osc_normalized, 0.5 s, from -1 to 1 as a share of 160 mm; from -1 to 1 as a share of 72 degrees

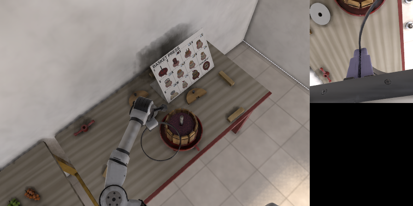R 756 -144 1052, 0 0 -100, -100 7 0, 2. Base. Camera 364 33 2147, 38 -22 -90, -63 -77 -8

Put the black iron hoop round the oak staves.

[0.161, -0.629, -0.166, 0.004, -0.001, 0.377, 1.00, 0.000, 0.000, 0.000]
